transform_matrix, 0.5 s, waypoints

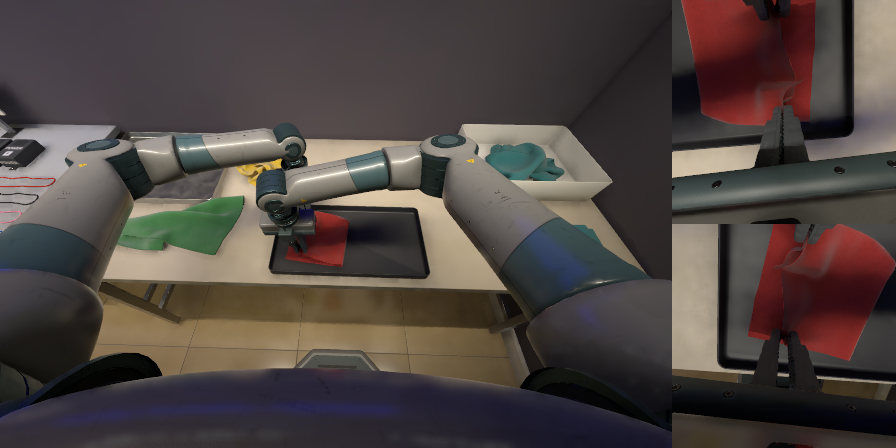R 467 117 54, 5 -9 -100, 0 -100 9, 12. L 598 110 57, -5 -8 -100, 0 100 -8, 2. Base. Camera 128 4 679, 56 2 -83, 3 -100 0
right matrix: 0.999 -0.003 0.048 0.467 0.001 -0.996 -0.086 0.117 0.048 0.086 -0.995 0.054; gripper: 0.012
left matrix: -0.999 0.003 -0.052 0.598 0.007 0.997 -0.083 0.110 0.051 -0.083 -0.995 0.057; gripper: 0.002
base: 0.000 0.000 0.000

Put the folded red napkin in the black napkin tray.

right matrix: 0.995 -0.010 0.101 0.487 0.008 -0.985 -0.170 0.140 0.101 0.170 -0.980 0.034; gripper: 0.007
left matrix: -0.995 -0.003 -0.102 0.600 0.015 0.985 -0.169 0.123 0.101 -0.170 -0.980 0.051; gripper: 0.003
